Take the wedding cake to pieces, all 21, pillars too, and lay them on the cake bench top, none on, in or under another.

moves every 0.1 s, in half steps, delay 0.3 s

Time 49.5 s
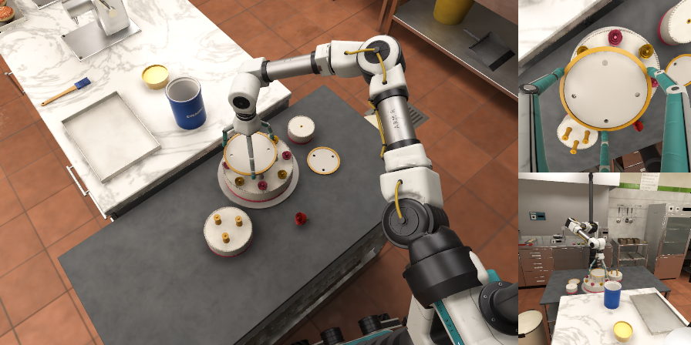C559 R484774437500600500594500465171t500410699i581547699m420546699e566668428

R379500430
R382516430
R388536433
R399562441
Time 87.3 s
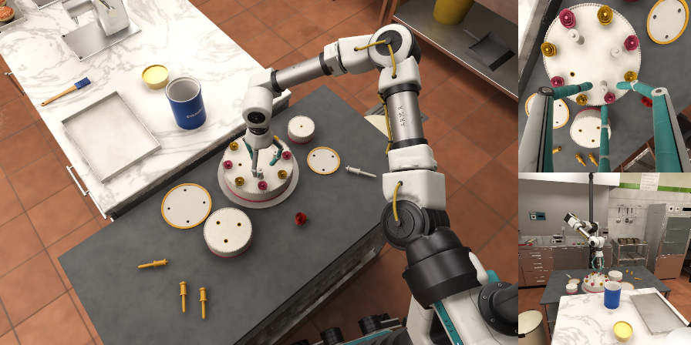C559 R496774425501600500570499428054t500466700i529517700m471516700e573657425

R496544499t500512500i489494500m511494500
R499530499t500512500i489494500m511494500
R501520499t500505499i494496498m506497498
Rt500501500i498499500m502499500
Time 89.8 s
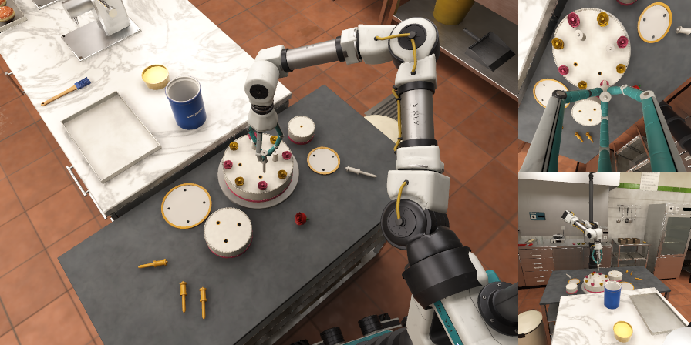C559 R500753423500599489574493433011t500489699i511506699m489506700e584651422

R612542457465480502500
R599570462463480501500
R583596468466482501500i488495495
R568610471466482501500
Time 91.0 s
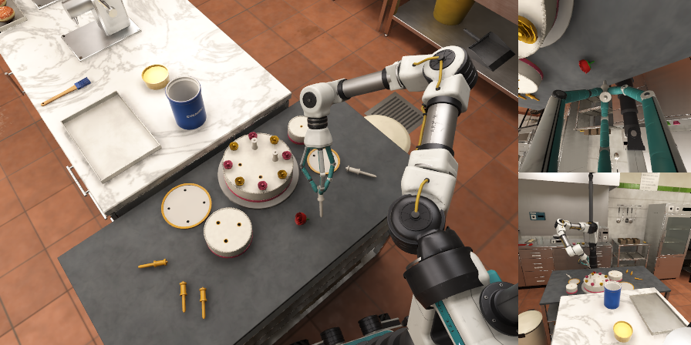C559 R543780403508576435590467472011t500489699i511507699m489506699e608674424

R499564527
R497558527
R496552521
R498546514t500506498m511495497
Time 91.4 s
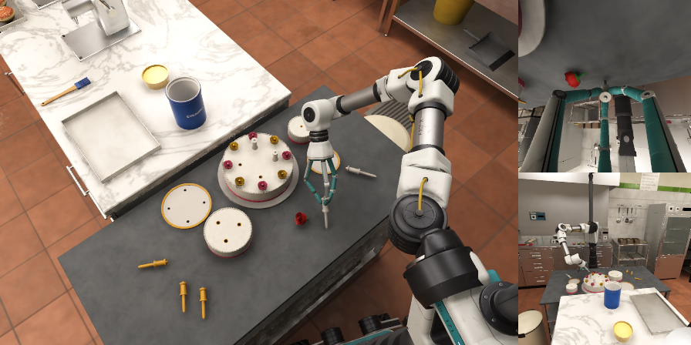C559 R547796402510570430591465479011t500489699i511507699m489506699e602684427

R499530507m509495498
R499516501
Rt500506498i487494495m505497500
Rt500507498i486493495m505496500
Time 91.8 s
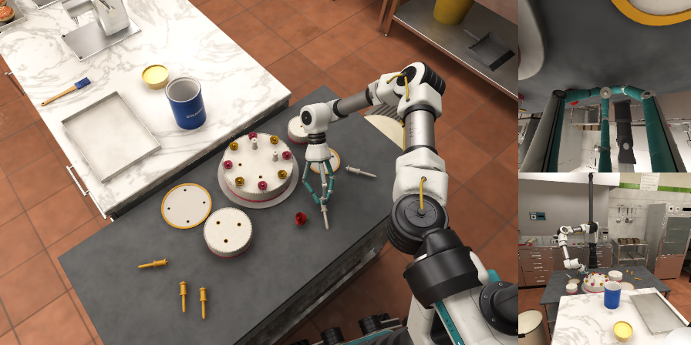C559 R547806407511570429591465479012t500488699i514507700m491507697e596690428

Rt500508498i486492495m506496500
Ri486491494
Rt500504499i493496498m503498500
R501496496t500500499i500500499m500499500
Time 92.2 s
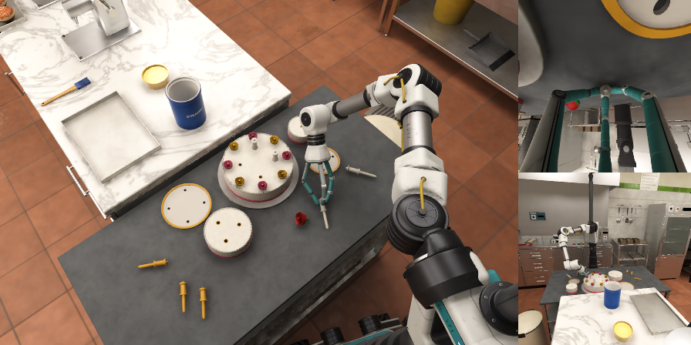C559 R547808407511570430591465479013t500488699i513509700m492506697e595691428

R500492494t500499500i501500500m499500500
R500488494t500498499i501501499m498501500
R500474497501498501500t500498500i501501500m497502500
R497454500t500497500i502501500m497502500e514488497
R485432508507498501500t500491500i506503500m491504501
R465412522516496504500t500487500i510505499m486507502
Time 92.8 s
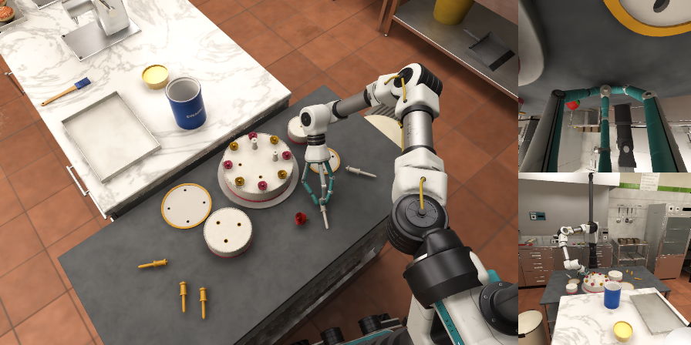C559 R547807407511571430591465479016t500486700i515510700m491507697e595690428

R446400537526494505500t500485500i512506499m484508502
R431394547530494506500m490505501
R424394552531492508500e487454499
R422396556533492509500e480462501
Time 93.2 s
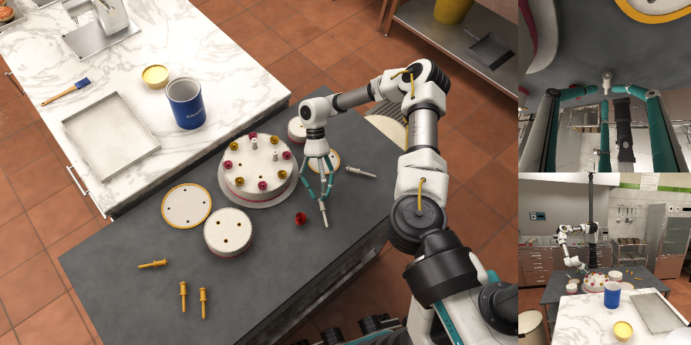C559 R544798409511574433592468479034t500476699i521513700m481512698e599685427

R418406560536492509500e473470502
R413416563537492507500
R403434568538492509500
R396452572538492509500
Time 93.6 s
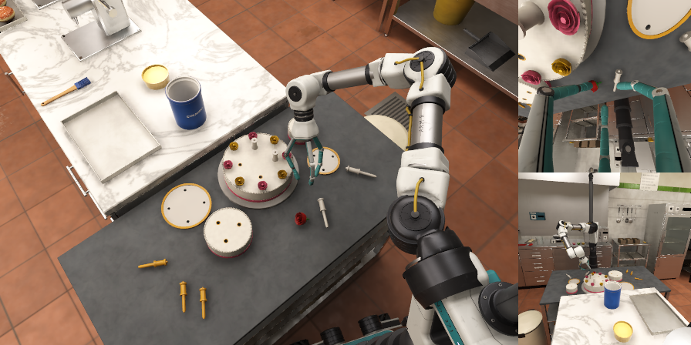C559 R532781420509585448594476478054t500466699i529517699m471517699e598675427

R396474575537492510500
R398492577536492509500
R398508577536492509500e415524511
R396516575536492509500e413528508
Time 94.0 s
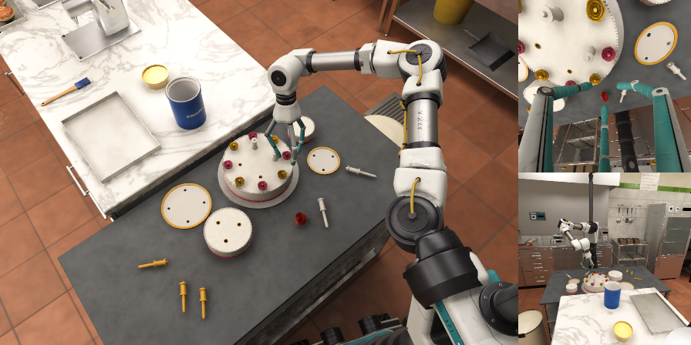C559 R516770433507595469596486478054t500466699i529517699m471517699e591670427

R409522565533494509500e424528505
R432524546526496508500e436524503
R460522525517496505500e456524503
R483512512e473516502
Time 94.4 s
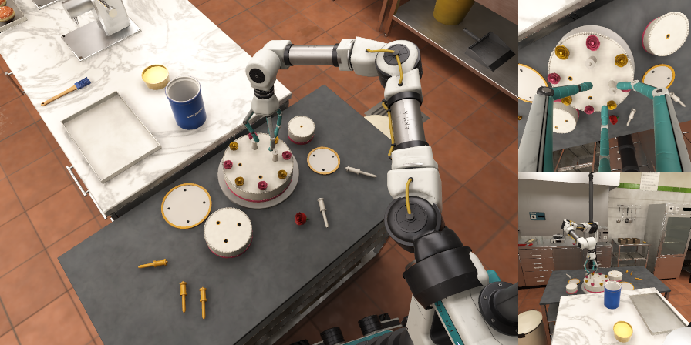C559 R498771448503599488598495480054t500466699i529517699m471517699e578673429

R494504503
hold
hold
hold
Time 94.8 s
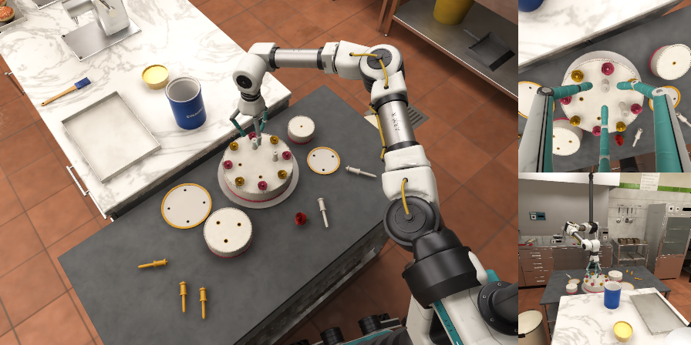C559 R489775456500600500598500483054t500466699i529517699m471517699e571676429

R504516498t500503500i498498500m502499500
R507536498t500508500i493496500m507496500
R507546498t500512500i490494500m510494500
R506542500t500512500i490494500m510494500
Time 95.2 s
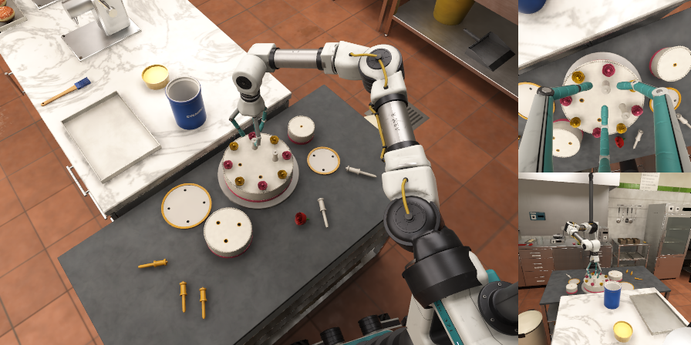C559 R488775456500600500599500483054t500466699i529517699m471517699e571675429

R504530498t500512500i490494500m510494500
R501520499t500511500i490494500m510494500
Rt500504498i495497498m505497498
R501500499t500500499i499499500m501500500
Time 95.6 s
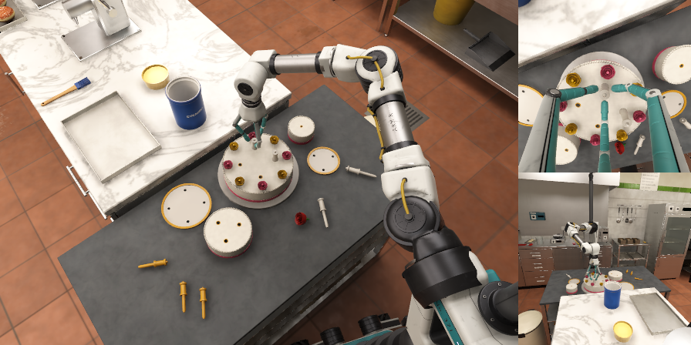C559 R489782457500600500599500483027t500481700i518510699m483510699e569676429

R503486497t500504499i496498499m505497498
R503468497t500511498i488493496m513492496
R503440497t500515495i482490492m519489492
R501416496t500516494i481489492m520488492
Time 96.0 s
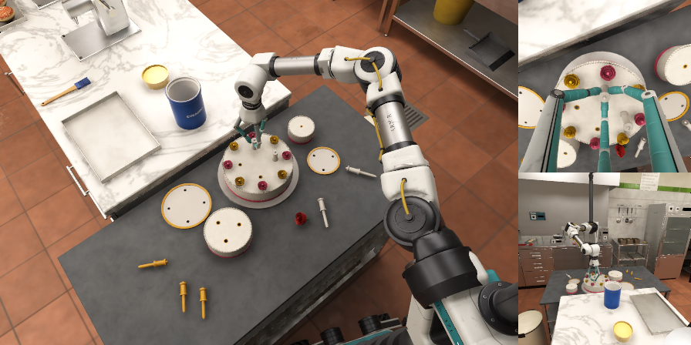C559 R489784457500600500599500483015t500487699i512507699m487507699e568677429

R500408494t500511496i487492495m515491494
R498414496e503496500
R500440497
hold
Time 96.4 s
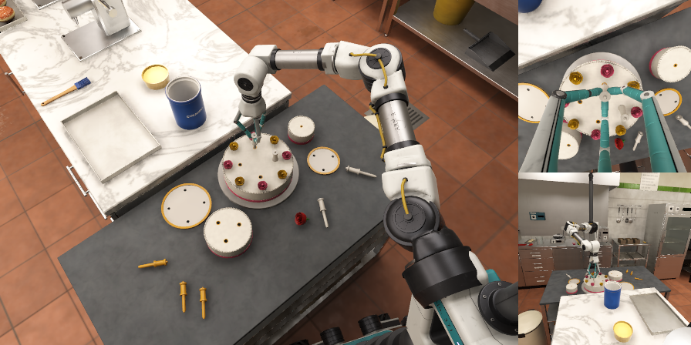C559 R489775457500600500599500483011t500489699i510506699m489507699e571675429

hold
hold
hold
R519472504505498494500t500509497i489493495m512492495
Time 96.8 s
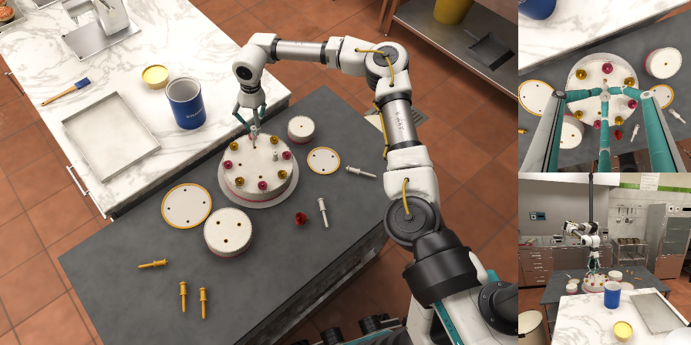C559 R489766456500600500599500483011t500489699i510506699m489507699e573673429

R540448510514494491500t500508497i490494496m511493496
R570430522521490487500t500507498i491495497m510493497
R597430528525488485500i492495497m509494497
R616448535528488482500t500506498e569454485
R624472537528488482500e572458482
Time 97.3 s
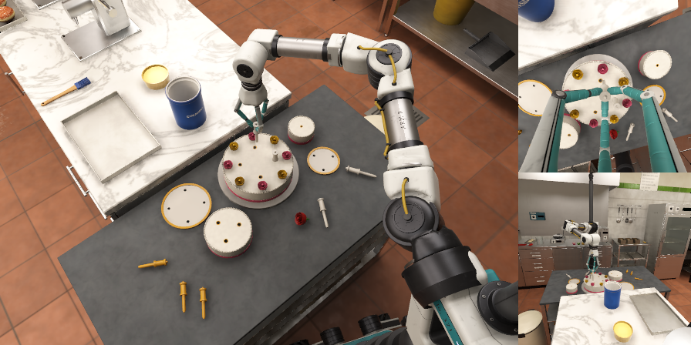C559 R493761458503600505599498485011t500489699i510506699m489507699e574671429

R627494537528488482500t500507498i491494497m510493496e570464481
R628510539528486482500i493495497m509494496e567464478
R627528537528486482500t500506499i493496498m508495497e559470478
R624544537528486482500t500506498e546476480
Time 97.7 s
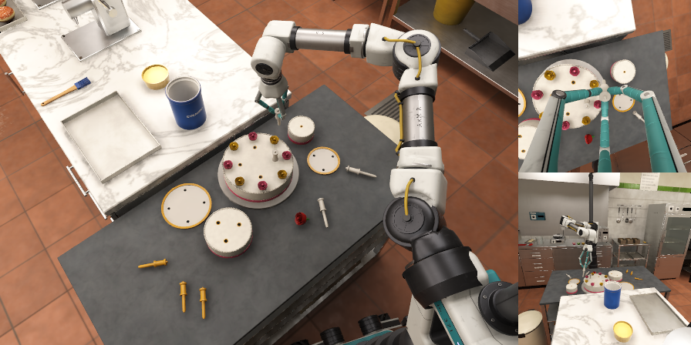C559 R512753466511597521599491491012t500489699i510506699m489507700e586663426

R614562536528488482500e532484486
R607574535528488482500e517496494
R603588531528488482500
R601596530525486482500i492495497
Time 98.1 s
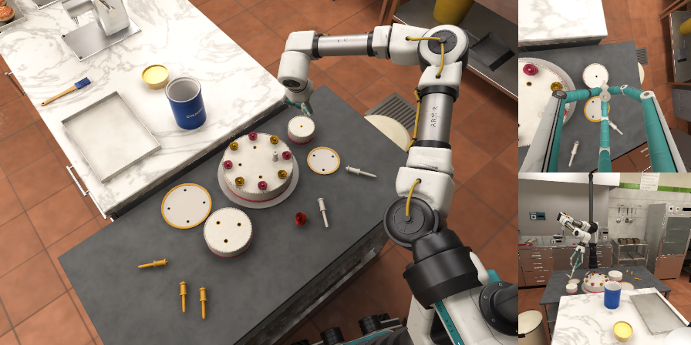C559 R534757474518591538598482497012t500489699i511506699m489507699e598656422

R597598528525486482500t500507497i491494496m510494496
R593600527526488484500t500508498i490494496m511493496e471530519
R584600524524490487500t500508498e463544525
R570600516519490488500e457554528
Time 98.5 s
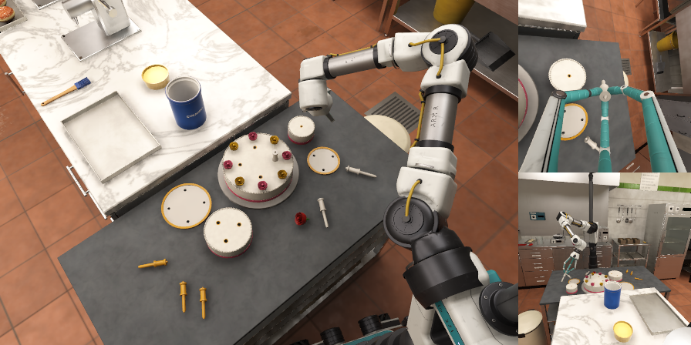C559 R552771482524581553596472500012t500489699i511506699m489507699e601655421

R540592499e450556527
R512582481e448558526
R494572472
R489564471t500506498i494497498m507495497
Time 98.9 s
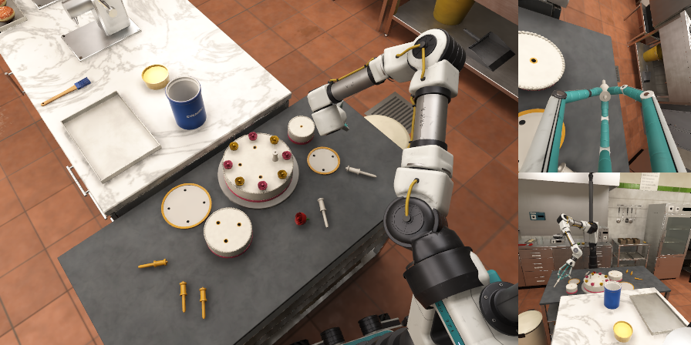C559 R566788487526572565593464502011t500489699i511506699m489507699e596660424

R489556476m508496497
R492548482
R495532487i495495499
Ri493494499m512496496
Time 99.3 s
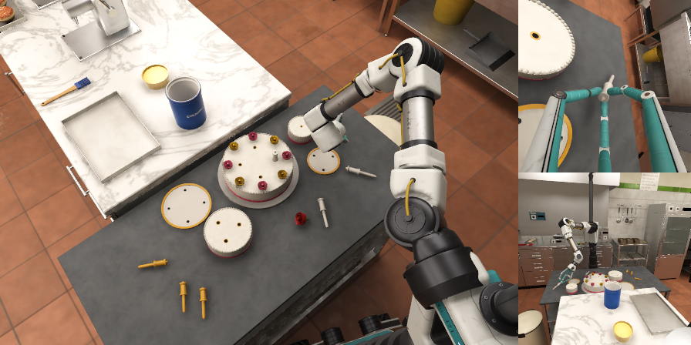C559 R565800483526570566593463502012t500488699i510507698m487506700e588668427

Rt500508497i491494498m513494495
Ri489494498m514493494
hold
Ri489495498
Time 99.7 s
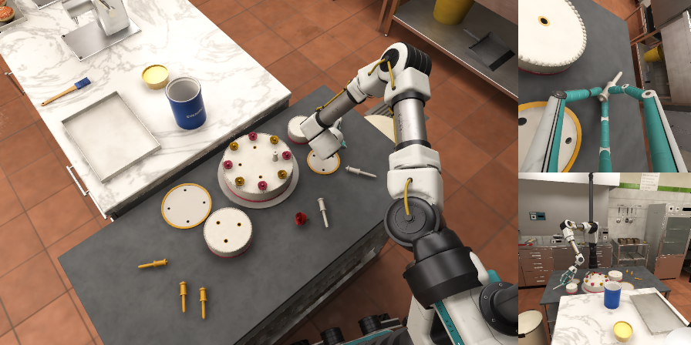C559 R564805481526570567593463502015t500488699i513507698m487508701e583673429

R500498497t500504499i494497499m507496498
R498494496t500501500i499500500m499500500
R498492496t500499500i501500500
R498488496t500498499i502501500m499501499
R498474496i503501500m499501499
R496454496499502501500t500497500i503502500m498501500e531482493
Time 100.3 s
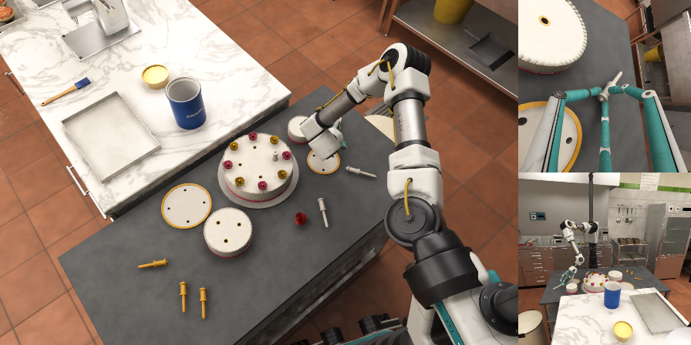C559 R564805481526570566593463502016t500487700i513507699m487509701e583673429

R480434486492506506500t500491501i507505501m493503500
R452422472483512512500t500486501i512507501m490505500
R425416457475516518500t500484500i514508501m488506499
R405416449469520521500i508505500e539480488
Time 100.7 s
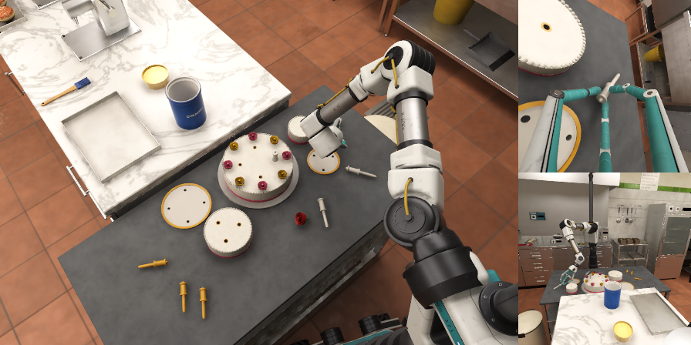C559 R564802481526571566593463502021t500485699i515508698m485510700e585670428

R399418446467522524500e534492491
R399420444465522525500e527504495
R402424441465522525500e517510499
R402428441464522524500e507518504
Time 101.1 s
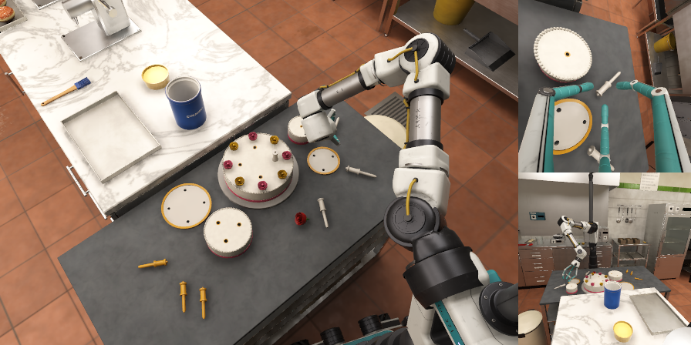C559 R554790474525580554596472498054t500467700i530517700m472516700e594664425

R401436439464522524500e495526509
R399450438464522524500e483534512
R396466435465522525500e472540515
R393480435465522525500e462544517
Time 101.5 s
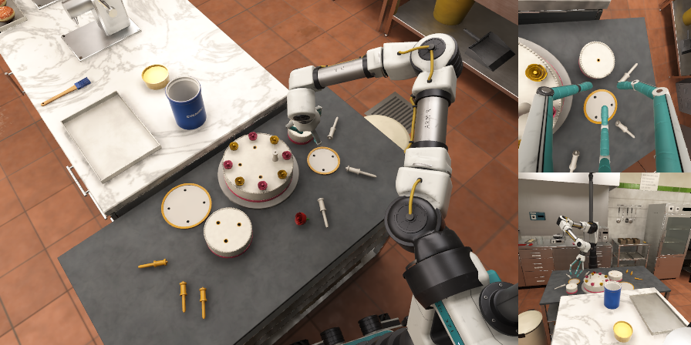C559 R537779463518592534598484490055t500466699i530517699m471517700e598664424

R403492442468520522500e459546517
R425506457476514516500
R452510472485510510500
R477508484
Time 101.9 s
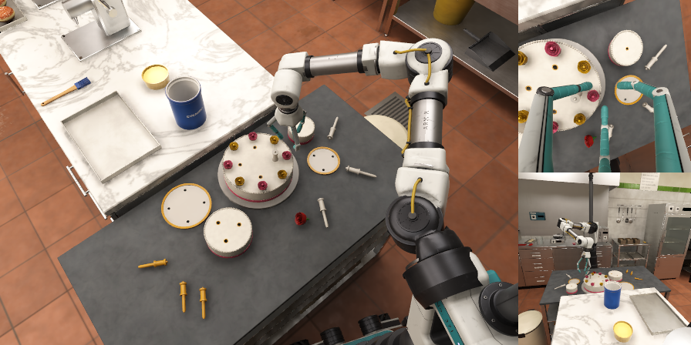C559 R519773451508599512598495479055t500466699i530517699m471517700e595670426

R494502492497502503500
hold
hold
hold
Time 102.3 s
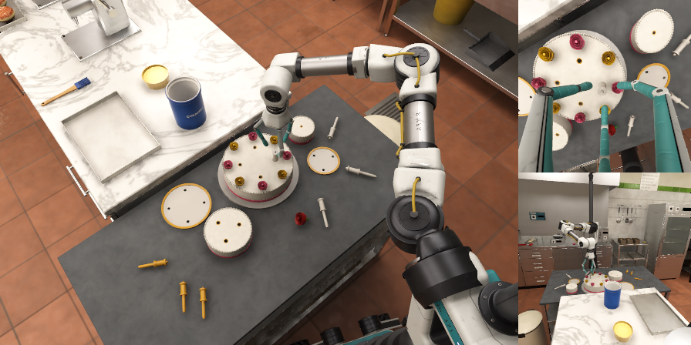C559 R508775445501600501596499473055t500466699i530517699m471517700e591674428

R497518494t500503500i498499500m502498500
R494536492t500508500i493496500m507496500
R494544492t500512500i490494500m510494500
R497540494t500512500i490494500m511494500
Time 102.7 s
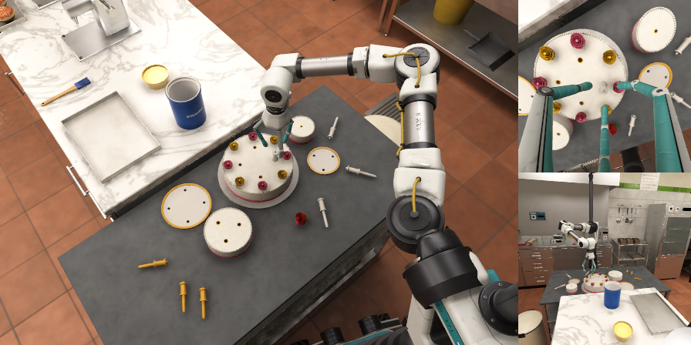C559 R508775444500600500596500472055t500466699i530517699m471517700e591674428

R500528494t500512500i490494500m511494500
R500518494t500511500i490494500m510494500
Rt500505500i496498500m505497500
R500500497t500503500i496497500m503498500
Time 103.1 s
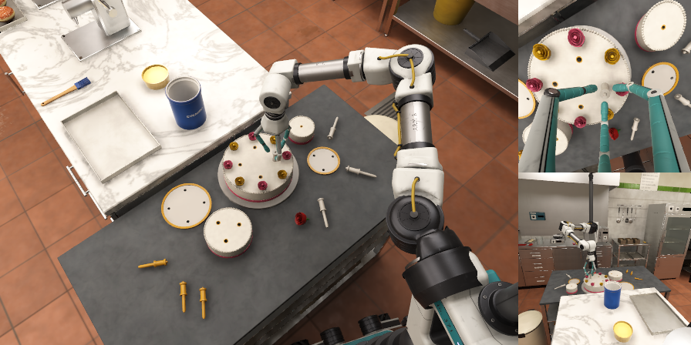C559 R507782443501600500596499473031t500479699i520512699m481511700e588675429

R500486497t500504499i494496498m505497498
R500468497t500508497i488493496m510494496
R500440497t500512495i484491493m515492493e513498498
R500414497t500513495i483490492m516491493
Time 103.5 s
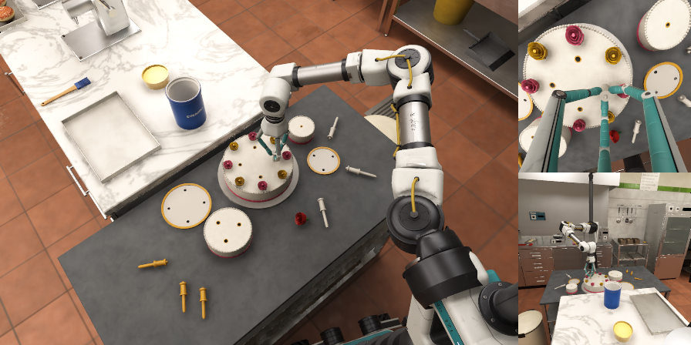C559 R507784443501600500596500472014t500488700i513508700m489506700e588676429

R500408497t500510496i486491493m514493494
R500414497i486491494
R500440497
hold
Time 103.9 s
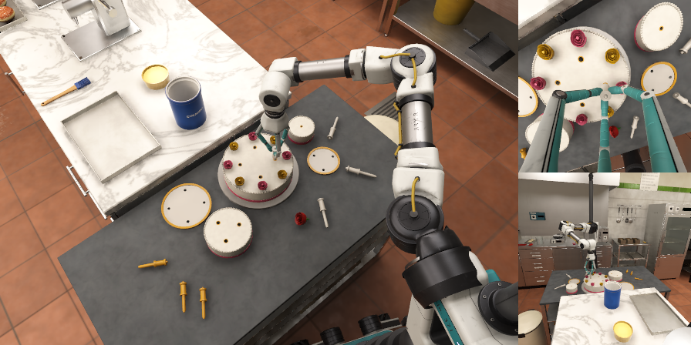C559 R507776443500600500596500472011t500490699i512507699m490505699e590675428

R500488497
hold
hold
R500498497
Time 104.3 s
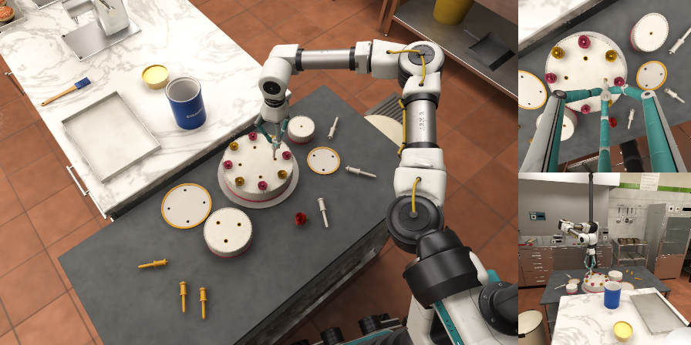C559 R507765443500600500596500473011t500490698i512507699m490506699e592672427

hold
hold
R497498497
hold
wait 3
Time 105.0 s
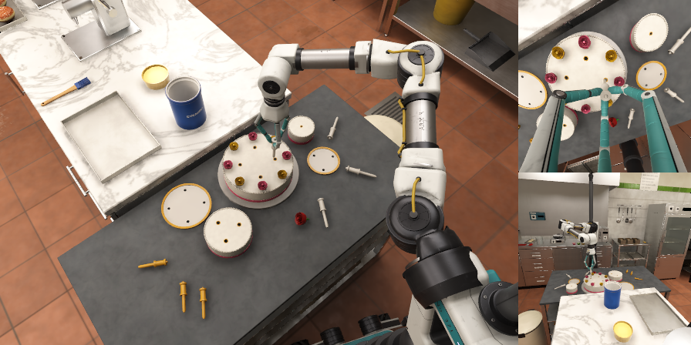C559 R506765443500600500596500473011t500490698i512507699m490506699e592672427

R510472493501504496500t500507498i487493495m512494496
R519444485505510489500t500506498i489494495m510495496e496490499
R539416473509516481500t500505499i490494497m509496497
R558406461512520476500i491495497
R576416451513522471500i489494496
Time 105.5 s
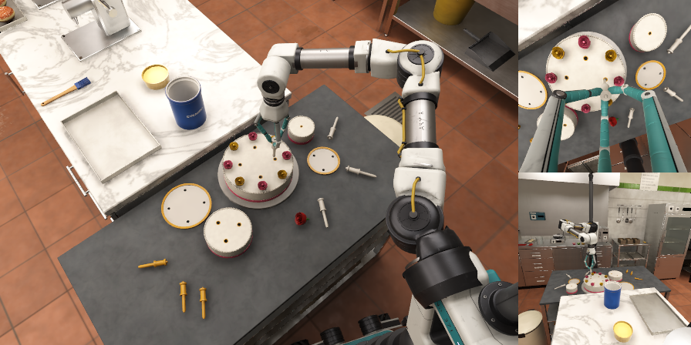C559 R507763443502600501596499471011t500489699i512507699m490506699e591672428

R592436444515522470500t500507498i488494495m510496496
R601466439515522470500i487493495m511495496
R608492437512522470500i488493495m510495496e525470485
R611516437510522471500i489494496e524476487
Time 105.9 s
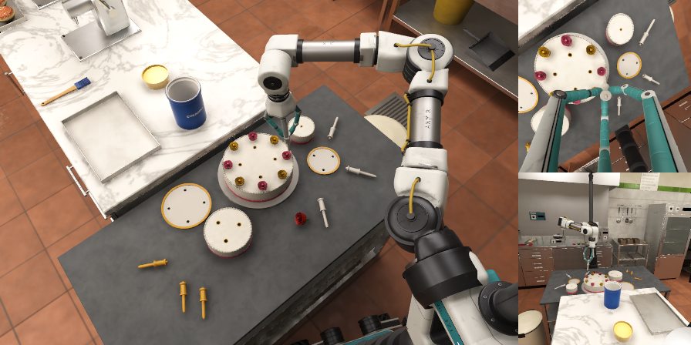C559 R518749437515599507591488460011t500489699i512507699m490506699e594665426

R610534439510522471500m510496496e512482490
R604556442513522471500e498486496
R595574446513522471500e480496503
R585590451512522473500e461508512
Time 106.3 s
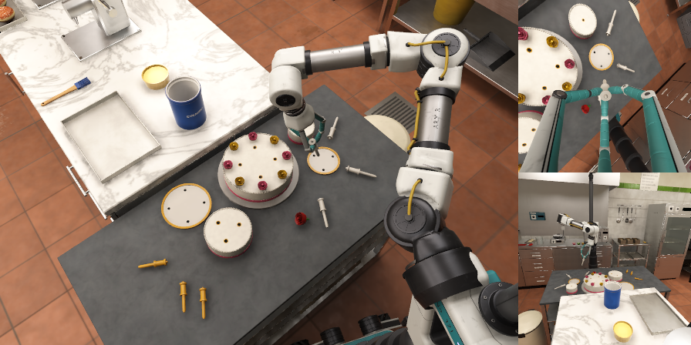C559 R538747427533594511582478448011t500489699i512507699m490506699e599659423

R575600455511522474500e447518519
R572602458511522474500e436526522
R571604460511520474500e426536523
R568602460512520476500e419544522
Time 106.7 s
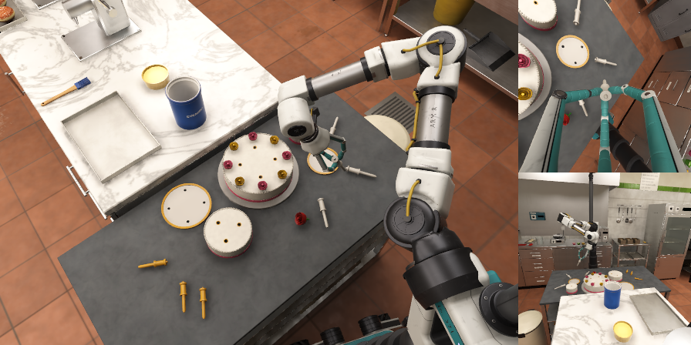C559 R555759418549586513570470436011t500489699i512507699m490506699e597657422

R565602463512520476500e411552521
R554602469511516480500e411556518
R542600476508512486500e423560515
R515590484e428560509
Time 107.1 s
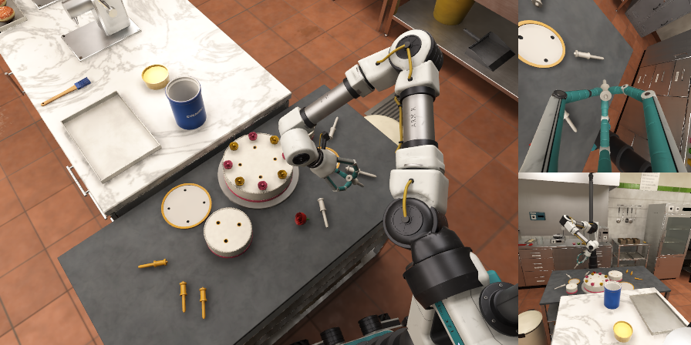C559 R568776411563577512557465426011t500489699i512507699m490506699e586662426

R491578489
R476568491500502500500
R474562492t500505498i491495496m508496497
R479556494t500504499i492495498m507497498
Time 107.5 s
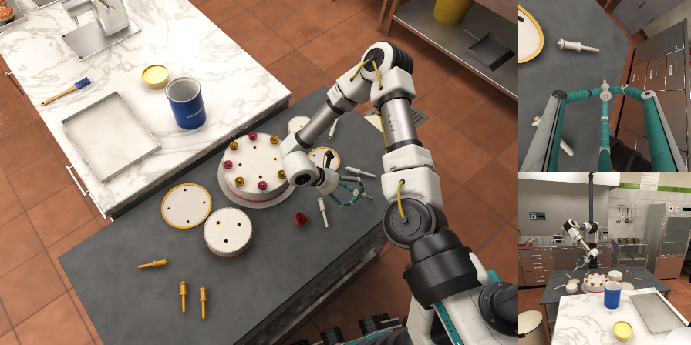C559 R574793408570571511549464421011t500489699i512507699m490506699e572672429

R484548496t500505498i492494498m509497497
R493532496t500507497i492494498m512496495
R497516497t500508497i490494498m514496494
Ri490494498
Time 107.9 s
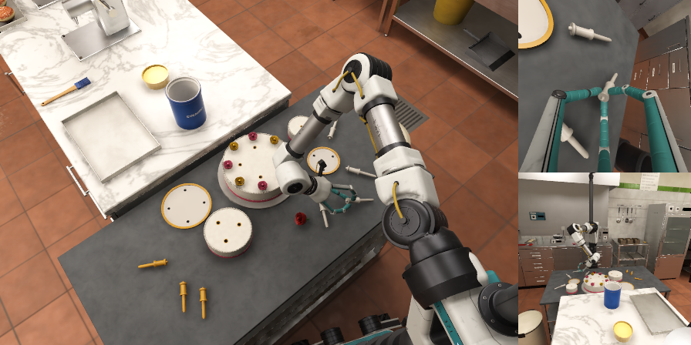C559 R570803407571570510548463420014t500488700i511507697m488506700e562680429

Ri491494499
hold
hold
R500496500t500504499i495497500m507497497
R500492500t500501500i499500500m500499500
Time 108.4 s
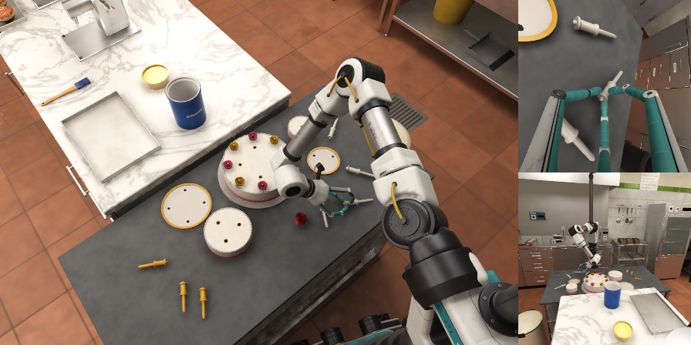C559 R569806406571570510548463420015t500487699i512508697m487507701e558683428

R500488500t500499500i501500500m499500500
R501484499t500498500i502501500m499501500
R499468499i503501500m499501499
R493452502499500504500t500497499i503502500m498501499
R471438508499502516500t500491499i509505501m492505499
